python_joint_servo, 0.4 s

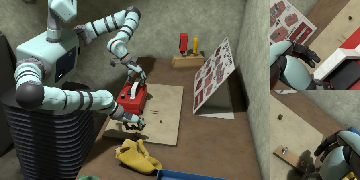R joints 102 79 -103 122 -156 49 -96, 557 -201 47, 13 20 -97, 99 5 14, 10, tips 14 24 90, 15 56 91, 5 37 62. L joints 117 55 -91 128 94 -97 137, 477 69 122, 0 0 -100, -100 -7 0, 40, tips 12 -13 105, 20 -66 105, 5 -66 105. Torso joints 155. Base. Camera 834 -1054 769, -27 82 -50, 95 30 -1
right.servo_j([1.774, 1.372, -1.791, 2.121, -2.729, 0.852, -1.671])
right.gripper.move(0.010)
right.move_thumb(0.014, 0.024, 0.090)
right.move_index(0.015, 0.056, 0.091)
right.move_middle(0.005, 0.037, 0.062)
left.servo_j([2.049, 0.958, -1.594, 2.227, 1.640, -1.689, 2.386])
left.gripper.move(0.040)
left.move_thumb(0.012, -0.013, 0.105)
left.move_index(0.020, -0.066, 0.105)
left.move_middle(0.005, -0.066, 0.105)
torso.move(0.155)
base.move(0.000, 0.000, 0.000)

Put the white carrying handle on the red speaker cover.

right.move_thumb(0.014, 0.023, 0.091)
right.move_middle(0.005, 0.037, 0.063)
left.servo_j([2.048, 0.961, -1.594, 2.230, 1.639, -1.688, 2.385])
left.gripper.move(0.030)
left.move_thumb(0.012, -0.019, 0.105)
left.move_index(0.020, -0.061, 0.105)
left.move_middle(0.005, -0.061, 0.105)
